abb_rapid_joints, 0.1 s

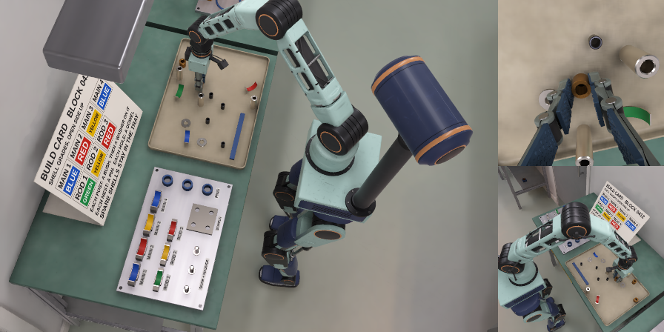R joints 30 45 4 97 -4 38 -24, 491 -241 37, 0 0 -100, 1 100 0, 23. Torso joints 430. Base. Camera 256 789 1641, 0 -43 -90, -97 -21 10
MoveAbsJ [30.4,45.5,3.8,97.1,-4.2,37.8,-23.8], vmax, fine, tool0;
g_MoveTo 23.0;
Set_torso [430.1];
Set_base [0.0,0.0,0.0];

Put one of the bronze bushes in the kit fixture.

MoveAbsJ [30.6,44.5,3.8,97.2,-4.2,38.6,-23.9], vmax, fine, tool0;
g_MoveTo 0.5;
Set_base [0.0,-0.1,0.0];
